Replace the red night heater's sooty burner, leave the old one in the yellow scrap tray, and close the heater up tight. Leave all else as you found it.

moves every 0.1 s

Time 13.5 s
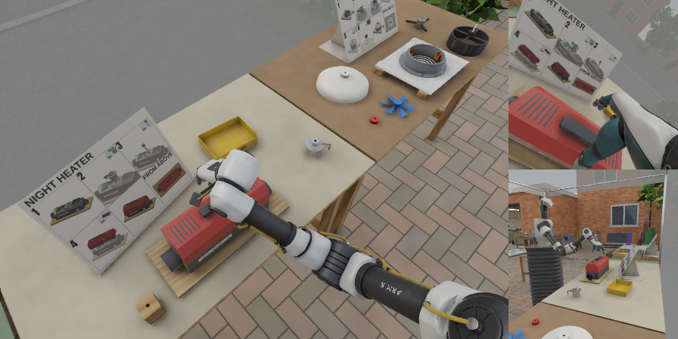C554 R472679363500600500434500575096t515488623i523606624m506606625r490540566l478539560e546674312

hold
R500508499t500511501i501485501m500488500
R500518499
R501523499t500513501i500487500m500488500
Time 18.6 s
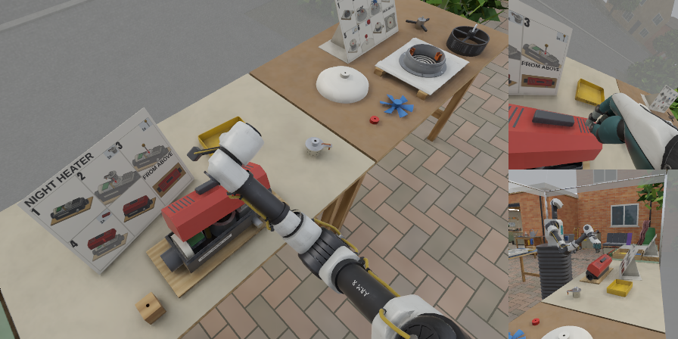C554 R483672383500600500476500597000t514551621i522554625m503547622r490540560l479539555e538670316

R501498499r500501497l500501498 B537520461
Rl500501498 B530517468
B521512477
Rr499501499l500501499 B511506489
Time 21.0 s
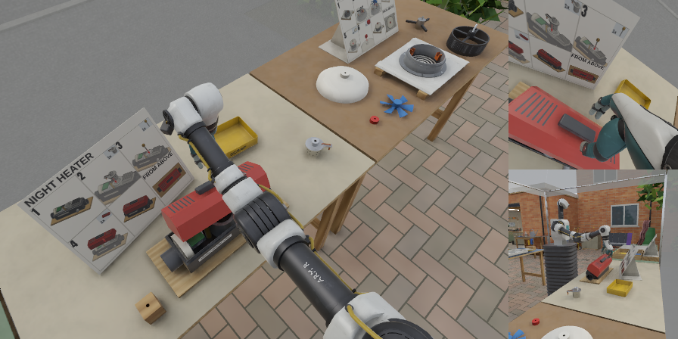C554 R465679386526586456445550566052t515513625i524580625m506580625r490540566l478540559e503642322

R499511492498497499500
R501509493
R502503496
hold
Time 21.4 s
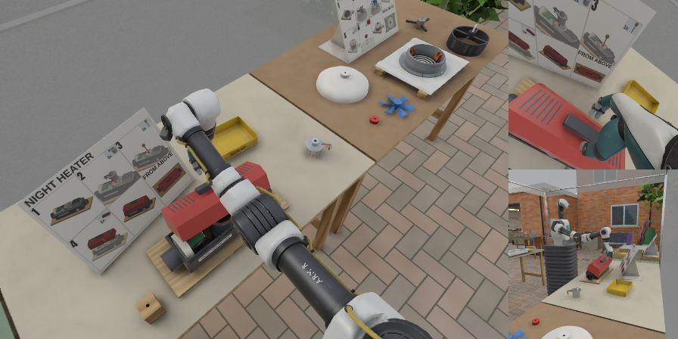C554 R464683384528585455443552564052t515513625i524580625m506580625r490540566l478539559e502643322

hold
R502505495500501500500t500504500i500496500m500496500
R503512492t500505500i499498500m500498500
R505515491500501500500t501515498i499493499m500493498r500500498l501501498
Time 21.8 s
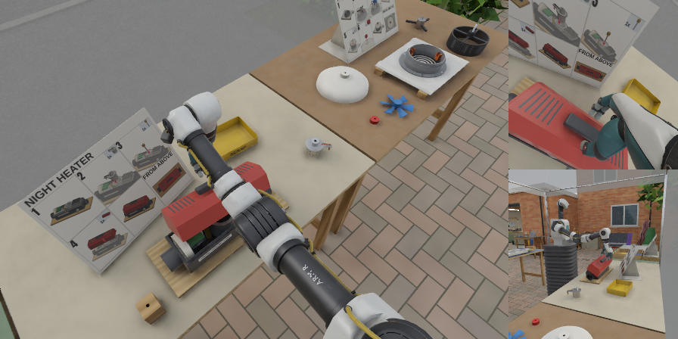C554 R465686382527585455444552564047t515516625i524578625m506578625r490540566l478539559e504646321

R506511492t500504499i500498500m500497499r499500500l501500500
R505508494t501514497i500492499m500491498r500500498l500500499
R504506495t500495501i500501501m500501501r500500501l500500501
R502503496l500500501
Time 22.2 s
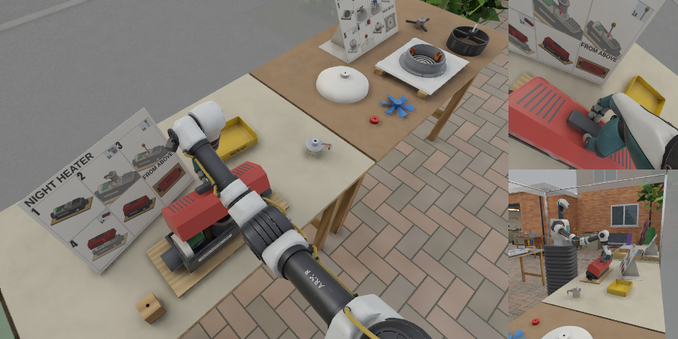C554 R467690380527585455444552565030t516527623i523572625m506571624r490540565l479539559e506652320

hold
hold
Rt500505500i500494500m500495500
Rm500495500
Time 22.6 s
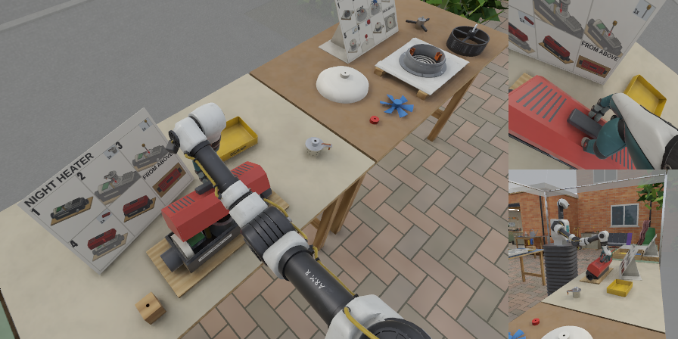C554 R467691380527585455444552565036t515521625i523572626m506573625r490540566l479539560e507653319

Rt500506500i500494500m500495500
Rt500505500i500494500m500495500
Rt499504500i500494500m500495500
Rt499504500i500499499m500495500
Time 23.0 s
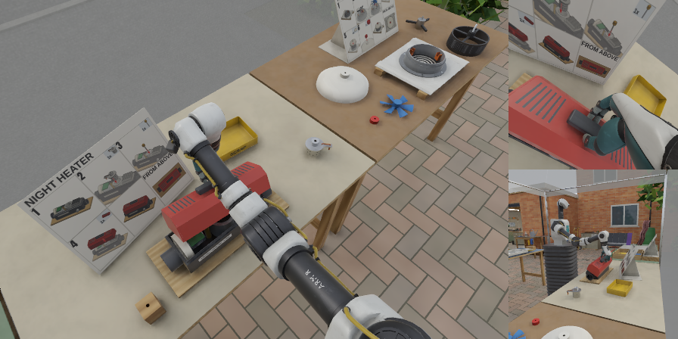C554 R467691380527585455444552565026t515526625i524567626m506567625r490540566l479539560e507653320

Rt500505499i500496499m500498499
Rt502517495i499490497m500494497r500500498l500500498
R501498498t503527490i498484496m499488495r500500497
Rt503530488i498483494m499486494l501500497
Rt503530488i498482494m499485494r500500497l501501497
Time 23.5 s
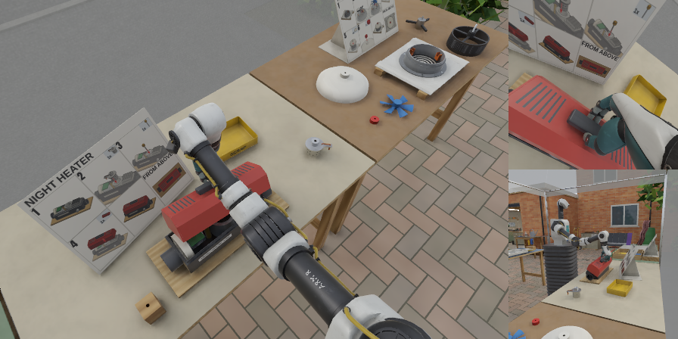C554 R467691380527585455444552565022t515529624i524566626m506566625r490540563l479539557e507653319

Rr500500497
Rl500500498
Rr500500497l500500498
hold
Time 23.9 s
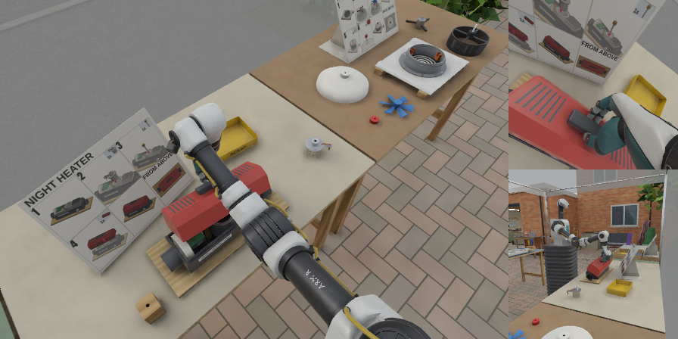C554 R467691380527585455444552565022t515529624i524566625m506566625r490540560l479540554e507653319

R500497499r500501497l500501498
R499491499
R499485500
R498481501r500501498l500501498
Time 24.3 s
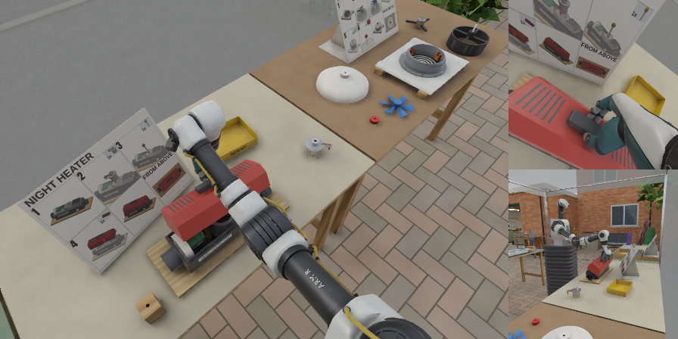C554 R466688380527585455444552565022t515529624i524565625m506566625r490541558l479541552e506652320

R499481500502500501500
R501481497507500505500
R504481493512500508500t504530488r499502499
R505481490515499509500
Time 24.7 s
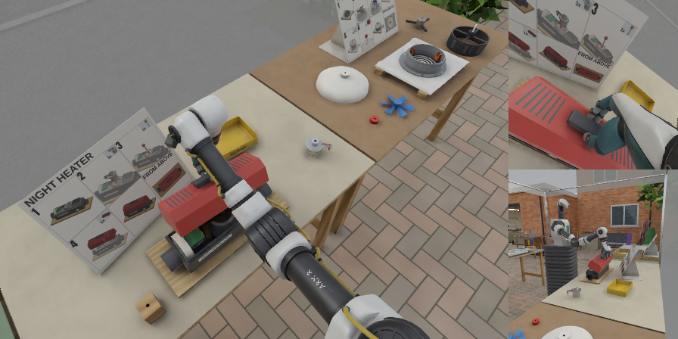C554 R466682381522590463441542569022t515529624i524565625m506566625r490542556l478541551e510656319

R505480489516499510500
R506479490516499510500
R506479490516499511500
R506480490515499510500
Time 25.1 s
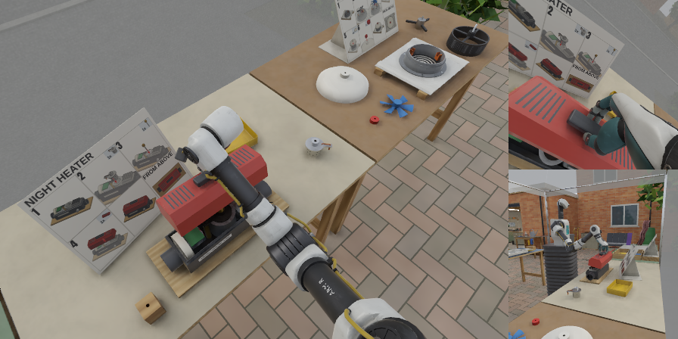C554 R468675378508599486436516575022t515529624i524565625m506566625r490543556l478542551e522667316

R505483491513499509500
R504488494509499506500
hold
R500497499
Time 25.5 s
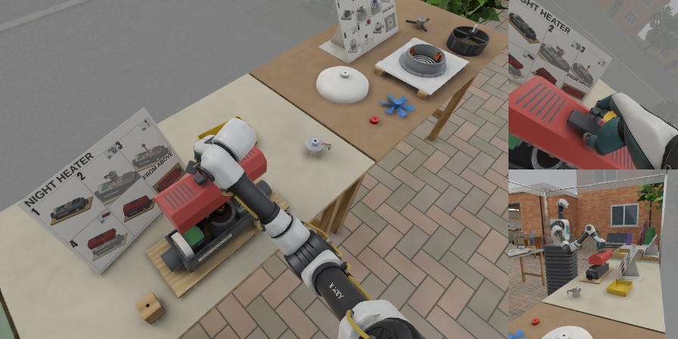C554 R469671376499600499434500575022t515529624i524565625m506566625r490543556l478542551e530671315

hold
hold
R507498503500506500500
R518498510501514500500
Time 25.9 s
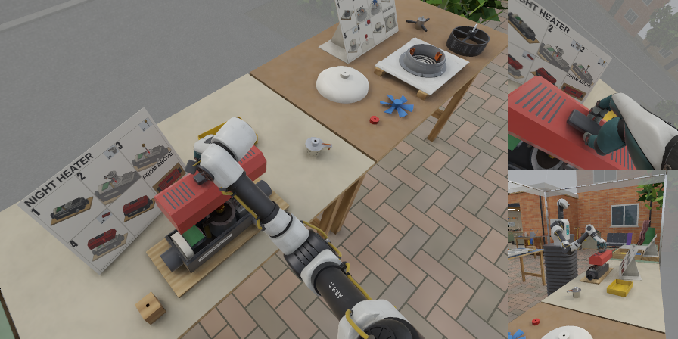C554 R470671377500600499436501577022t515529624i524565625m506566625r490543556l478542551e531671315

R528499516501521500500
R533499518500525500500
R536500520500527499500
R536500520500527499500
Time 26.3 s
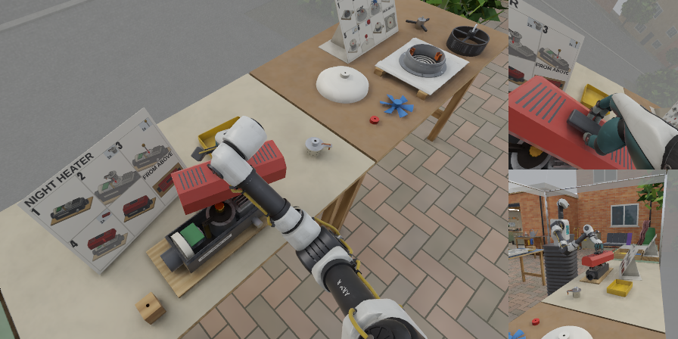C554 R481671384499600499460500592022t516529624i524565625m506566625r490543556l478542551e538670317

R536499521501527499500
R536497521501526500500
R536497522501526500500
R535497522500527500500
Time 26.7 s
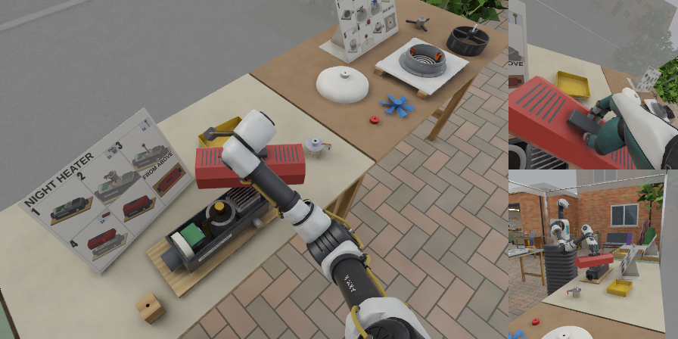C554 R497672394499600500501500600022t516529624i524565625m506566625r490543556l478542551e544667320

R534497522500527499500
R535497521500527499500
R535498521501527499500
R535499521501527499500
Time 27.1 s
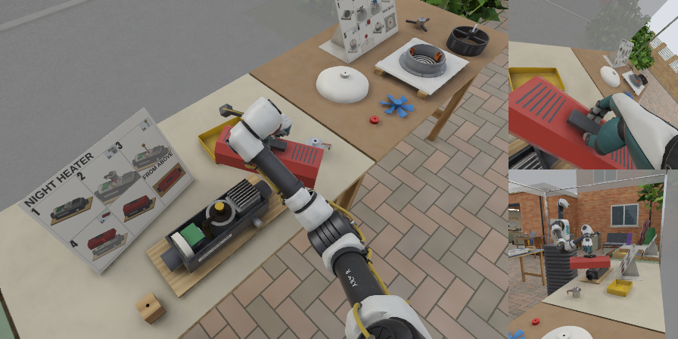C554 R511672404500600500539500592022t516529624i524565625m506566625r490543556l478542551e543663323

R531503518501526500500
R528507516500526500500
R523510512500523499500
R517511509500517499500
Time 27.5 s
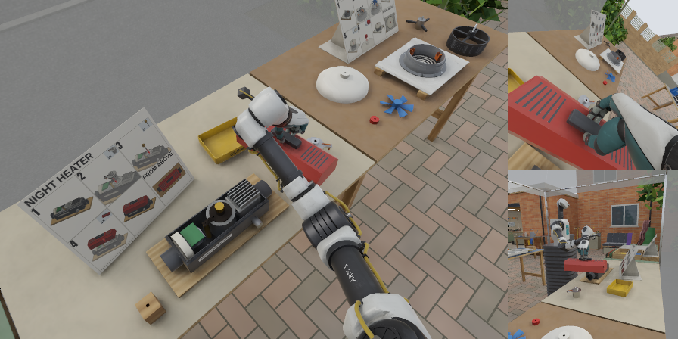C554 R523676411500600500569500572022t516529624i524565625m506566625r490543556l478542551e539659326

R513523507501510499500
R513539507
R511553504
R506554501t504530488i497482494m500487495
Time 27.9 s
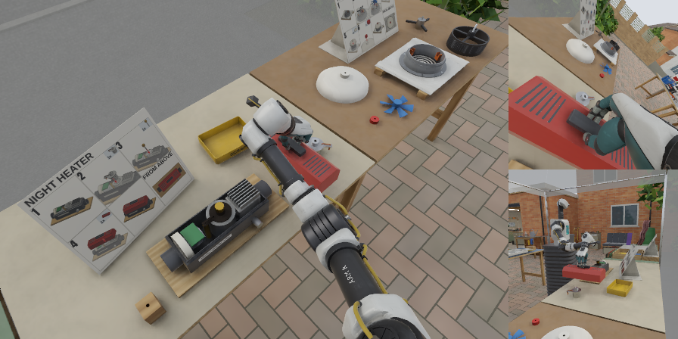C554 R528691415501600500575499566022t516529624i524565625m506566625r490543556l478542551e540661325

R501546499
R499535499
R499523499
R499515497
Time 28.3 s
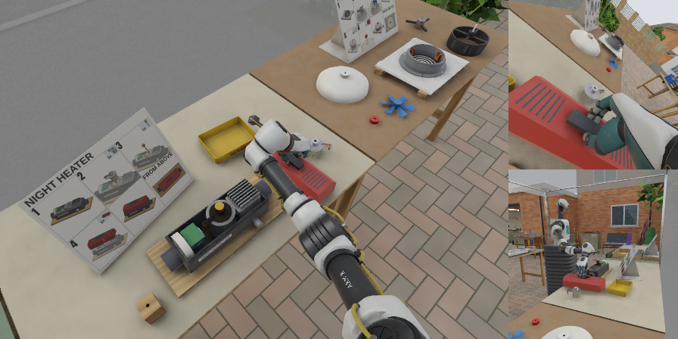C554 R528708415501600500575499566022t516529624i524565626m507566625r490543556l478542551e538665322

R500507497
hold
hold
Rt503520494i498488497m499491497
R500497498t500505499i499497499m500498499
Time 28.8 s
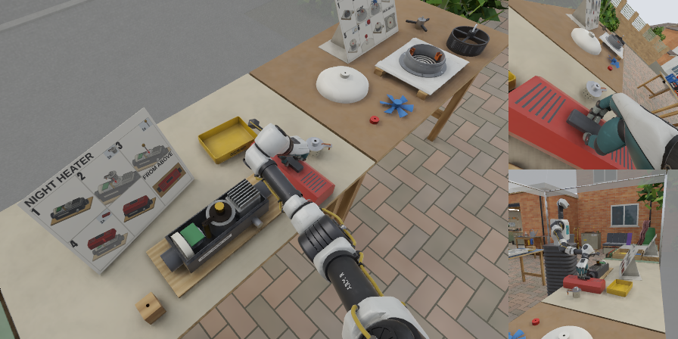C554 R528710415501600500575499566022t516529624i524566626m507566625r490543556l478542551e538666321

R500496498t500498500i500501500m500501500
R500492499t500497500i500503500m500503500
R500475499t500493500i500506500m500506500r500499501l500500501
R499457499t500484499i500515499m500516499r500498504l500499504
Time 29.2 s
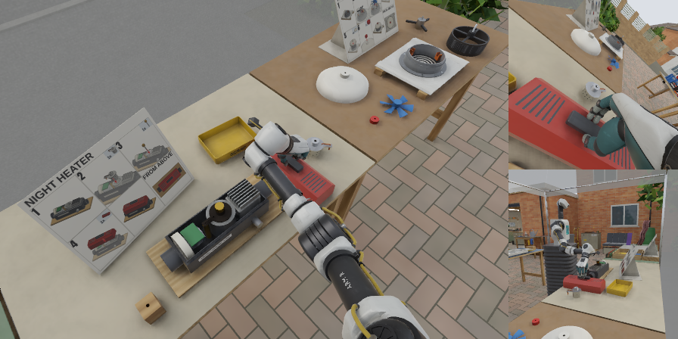C554 R528706415501600500575499566030t516525624i524569626m507570625r490543556l478542551e539665322

R501446498t500487500i500512500m500511500l501497504
R501446497t499493500i499507500r500498506l500499504
R502456498r500500504l500500502
R500471498r500500504l500500502
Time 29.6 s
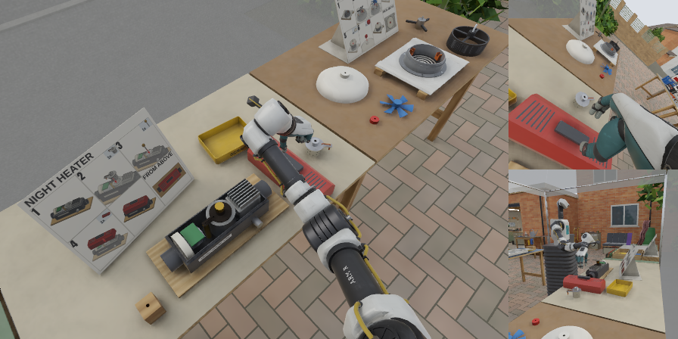C554 R528686414501600501575499566053t515513624i524581626m507581625r490540562l478540556e540660325

R500486499r500500502
Rr500500502l501500502
R501498498r500500502
Rl501500502
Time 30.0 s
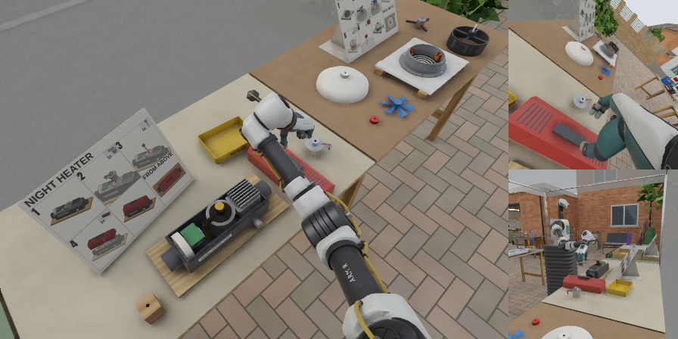C554 R528683415501600500575499566052t515513624i523581626m507581625r490541565l479540558e540659326

hold
hold
Rl500500501 B497498503
B491493509
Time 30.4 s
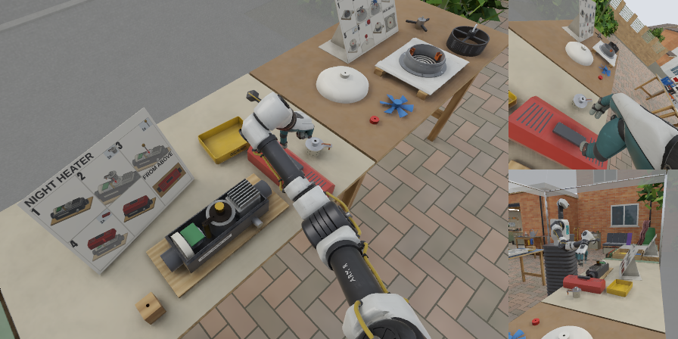C554 R528683414501600500575499566052t515513624i523581626m507581625r490541566l479539559e540659326

B484488516
R504498499500500501500 B478483522
B473479528
R501498498 B469476532
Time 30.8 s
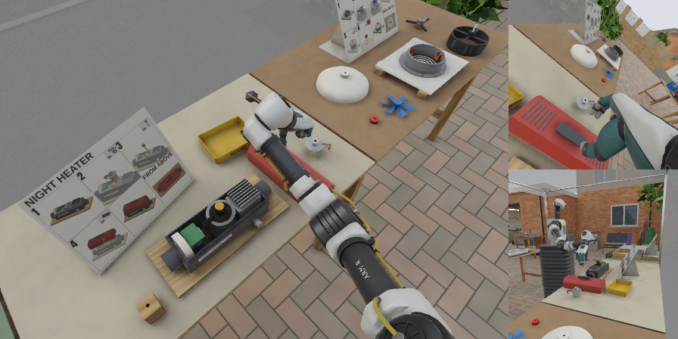C554 R527683415500600500570500571052t515513624i523581626m507581625r490541566l479539560e545659328

R499498498 B466474535
B463471538
B462470539
B462470540
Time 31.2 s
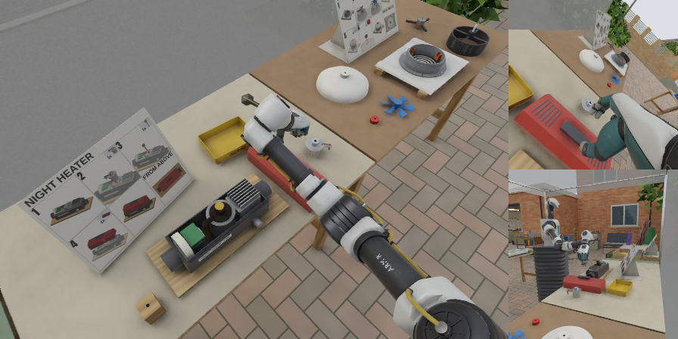C554 R524683415500600500562500578052t515513624i523581626m507581625r490541566l479539560e551659330

B464472537
B466473536
B470477531
B474480527
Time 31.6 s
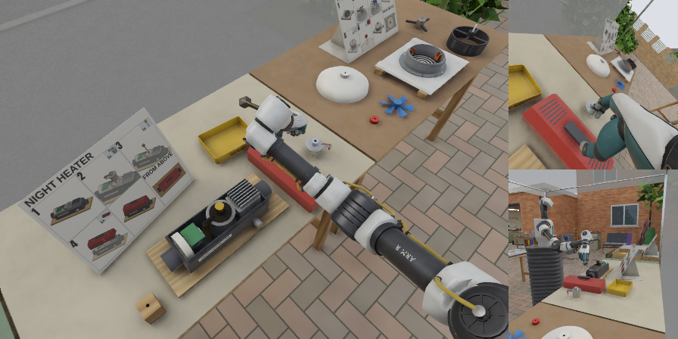C554 R522683416500600500554500584052t515513624i523581626m507581625r490541566l479539560e557659334

B480485520
B486489514
B492494508
hold
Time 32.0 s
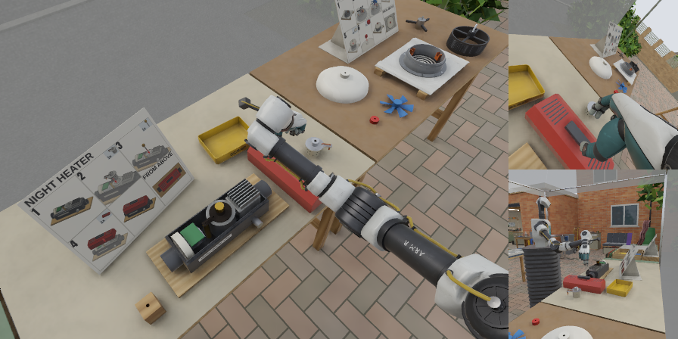C554 R522683416500600500551500586052t515513624i523581626m507581625r490541566l479539560e559659335

hold
hold
hold
hold
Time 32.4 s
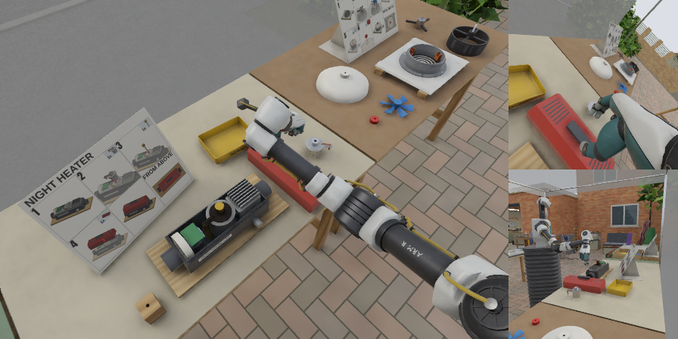C554 R521683416500600500551500586052t515513624i523581626m507581625r490541566l479539560e559659335

hold
hold
hold
R499498497
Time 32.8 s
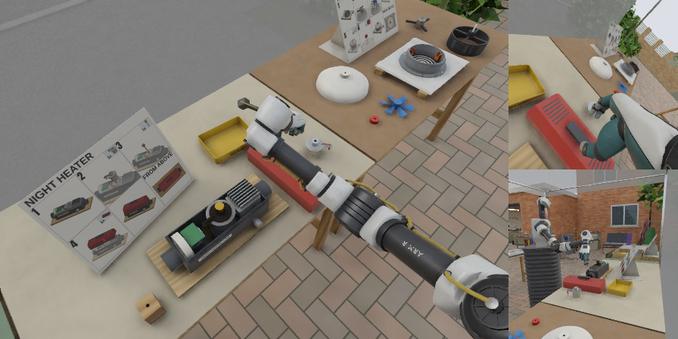C554 R521683416500600500551500586052t515513624i523581626m507581625r490541566l479539560e559659335

R492497489500501500500
R483496478500503500500
R473496468500504500500
R467498462500505500500
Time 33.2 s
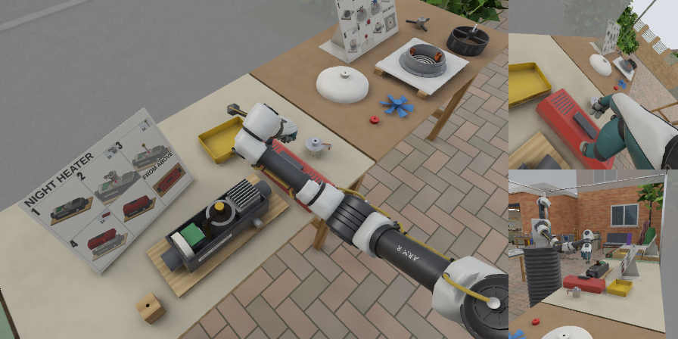C554 R513683407500600500555500584052t515513624i523581626m507581625r490541566l479539560e554661332

R464499459500505500500
R464500459500505500500
R464500459500505500500
R465500459500506500500
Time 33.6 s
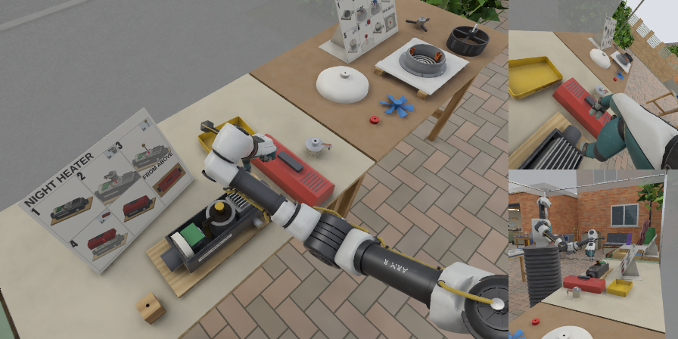C554 R498683390500600501561500580052t515513624i523581626m507581625r490541566l479539560e541663321

R464498460500506500500
R463496459500505500500
R462494459500505500500
R463496459500505500500
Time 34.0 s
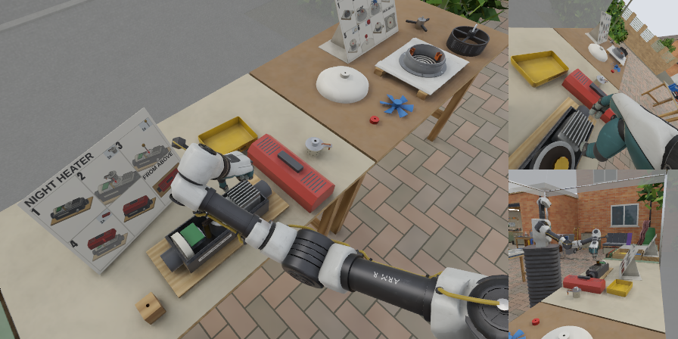C554 R482682374500600501567499574052t515513624i523581626m507581625r490541566l479539560e528660310

R468502464500506500500
R475510470500507500500
R487514482500507500500
R496515493500506501500
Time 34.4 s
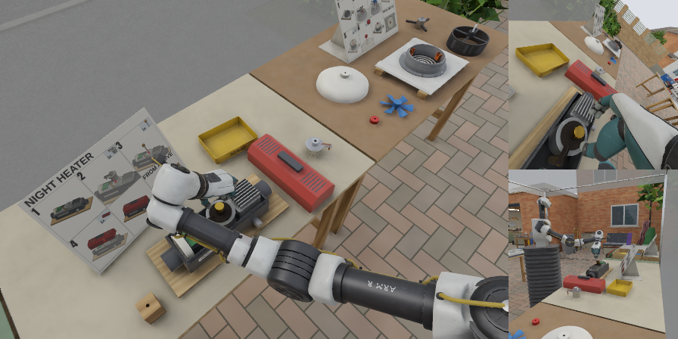C554 R473687364501600501573499568052t515513624i523581626m507581625r490541566l479539560e520654302

R501509499
hold
R501498498
hold
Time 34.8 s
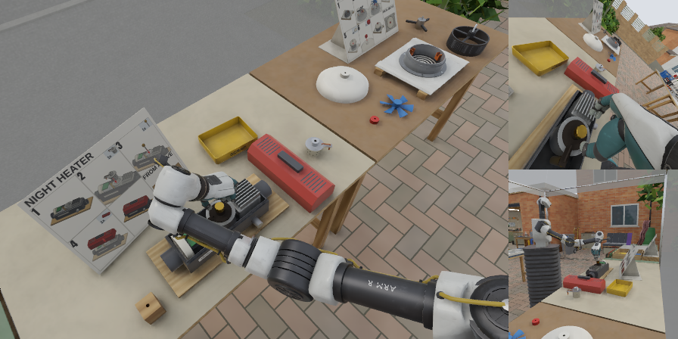C554 R473689364500600501575500567052t515513624i523581626m507581625r490541566l479539560e520655302

hold
hold
Rt500499500i500501500m499499500
Rt500494501i498507501m499490497
Rt500485501i495517501m498471479
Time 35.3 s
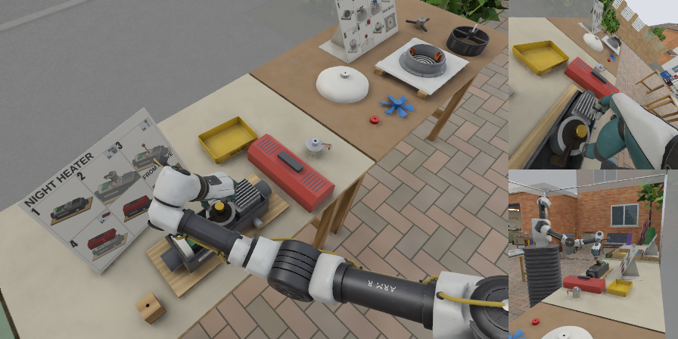C554 R473689364500600501575500567055t515509625i522585627m506574623r490541566l479539560e520655302

Rt500479499i494521498m499466461
Rt501481498i494516497m501476457
Rm501491474
Rt500495499i498505498m501497490
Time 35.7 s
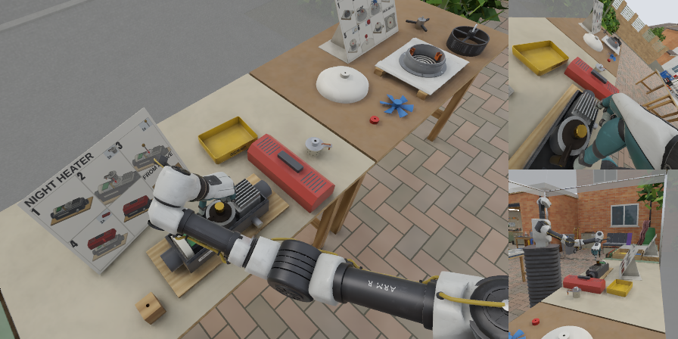C554 R473689364500600501575500567070t516488623i516604625m506543578r490541566l479539560e520655302

Rm500500495
hold
R501503498t500513501i500489501
R501511496t500517502i500488501
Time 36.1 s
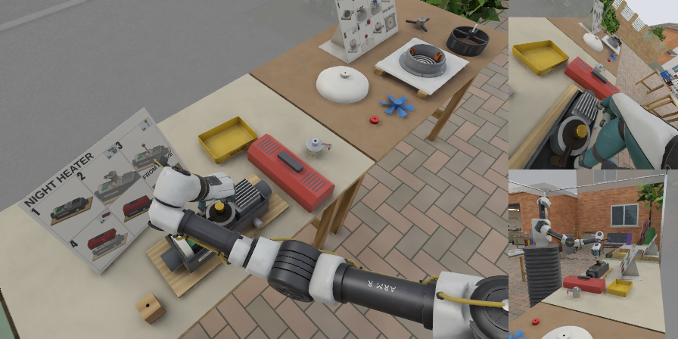C554 R473690364500600501575500567060t515495624i515597626m506544574r490541566l479539560e520655302

R501517495499500500500t500515501i500488500
R500517496t500512500i500491499
R500515498500499500500t500511500i500489500
R501512498t500513500i500488500
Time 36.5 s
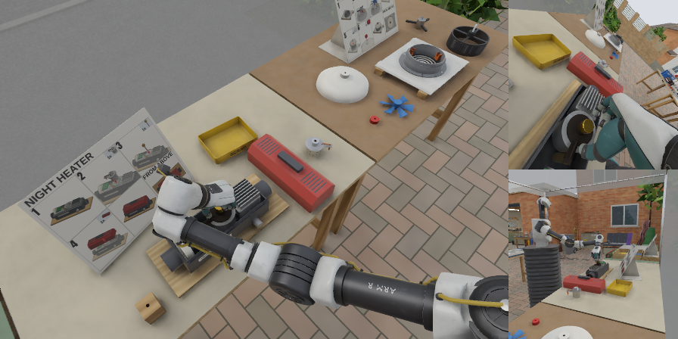C554 R473698363500600500574500567037t515511625i515583625m506544574r490541566l479539560e521657301

R501507499t500511500i500488500
Rt500503500i500496500
R501499499t501512498i501487498m500500497r500500498l500500498
Rt500502500i500498500m501500500r500499500l500499500
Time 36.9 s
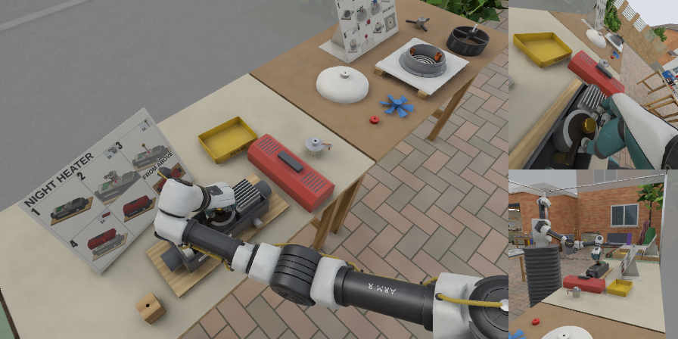C554 R473699363500600500574500567019t515522624i516570625m506544573r490541565l479539559e521657301

Rt500508498i500490498m500500499l500500499
Rt499502501i499498501m500500502l500500501
Rr500500501
Rt500501501i500504501
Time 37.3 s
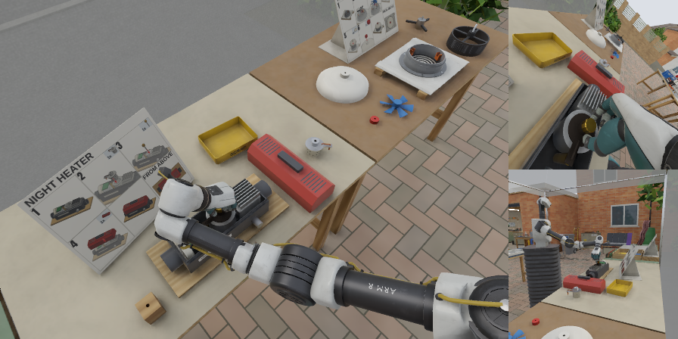C554 R473699363500600500574500567015t515525625i515568626m506543574r490540566l478539559e521657301

Rt500505500
Rt500506500i500503500
hold
Rt500505500
Rt500505499i500493499m500500499r500500499
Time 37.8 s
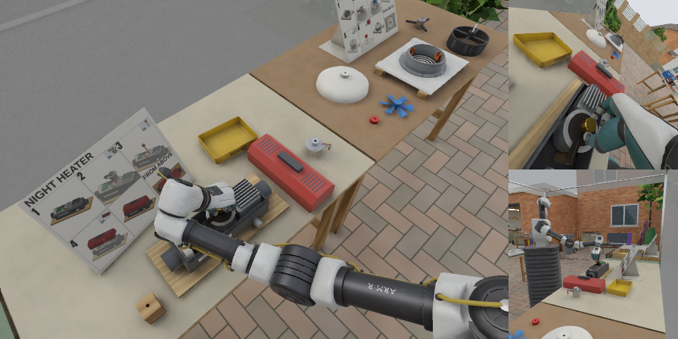C554 R473699363500600500574500567012t515530625i516571626m506544574r490540566l478539559e521657301

Rt501512496i501486497m500500497r500500497l501500498
Rt502518493i502481494
Rt502515495i502485496m500500497r500500497l501500497
Rt502517495i502484496m500500497r500500497
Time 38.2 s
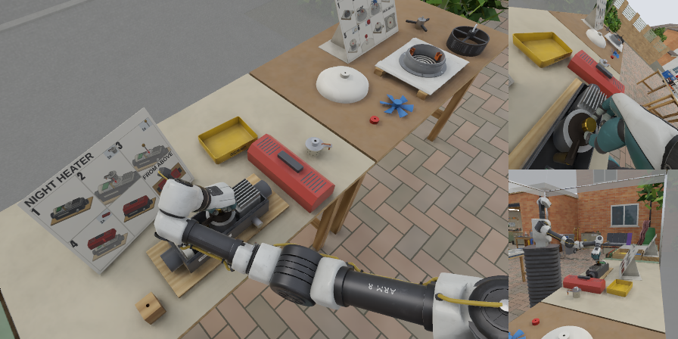C554 R473699363500600500574500567008t515532624i515567625m506544571r490540563l479539557e521657301

R501497499500492500500t502518494m500500497l501500497
R501497499500478500500m500500497r500500497
R500497500500463500500t502519494i503484495m500500497l500500498
R500497500500452501500t501520493i503482494m500500497r500501497l500500498
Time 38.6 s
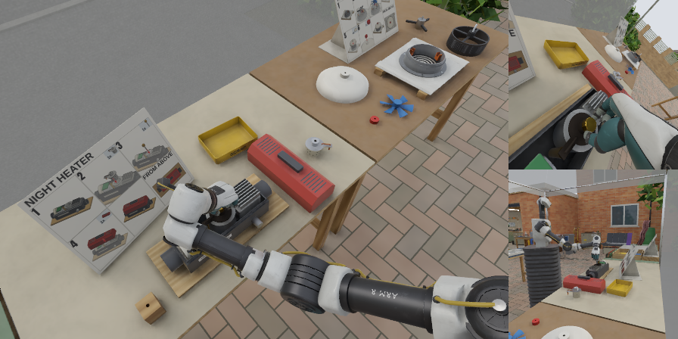C554 R474699363501600499546500589008t515532624i515567625m506544567r490540560l479539554e527666299

R499497500500446501500t501519493m500500497l500500498
R499497499501445501500m500500497r500501498l500501498
R498497498501444501500m500501498r500501498
R498497498500445501500
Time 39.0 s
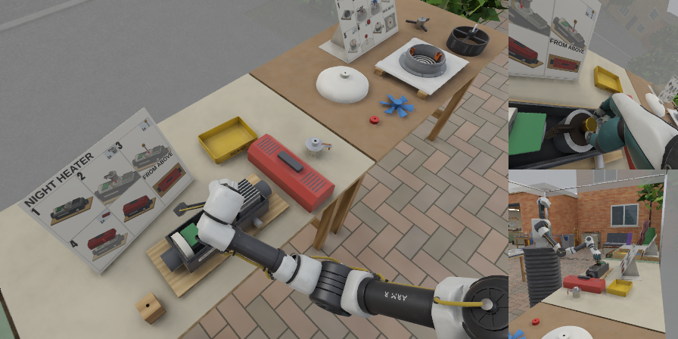C554 R474699364501600500470500595008t513533624i515567625m506544564r490541557l479540552e543679301

R498497498499445500500
R498497497499445501500t505518494m500501499r500501499l500501499
R498497496499444501500
R498497495499444501500
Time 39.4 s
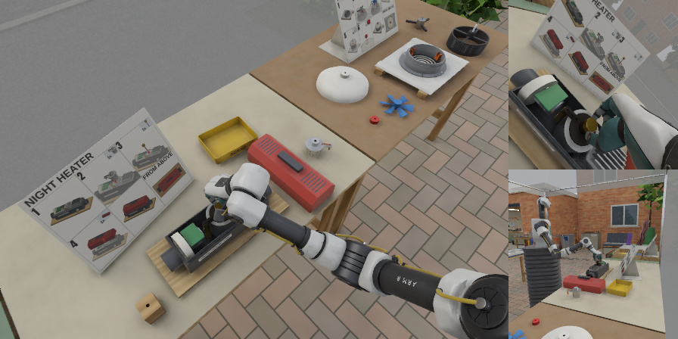C554 R474699365501600501412500547008t512533624i515568625m506545563r490542556l478541551e558680313

R498497495499445501500
R498497495498447501500
R498497494498447500500
R499497493498447500500
